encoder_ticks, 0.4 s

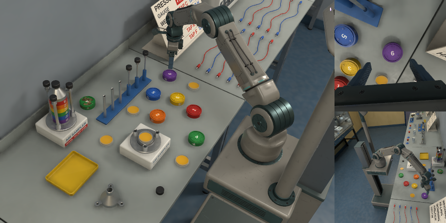R joints 24 58 -10 69 10 55 -63, 623 -313 111, 0 1 -100, 47 -88 -1, 88. Torso joints 586. Base. Camera -51 996 1249, 32 -63 -71, -85 -52 8
2319,2703,1936,2832,2167,2670,1327,88,586,0,0,2048

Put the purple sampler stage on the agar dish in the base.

2332,2757,1946,2805,2169,2641,1316,90,586,0,0,2048
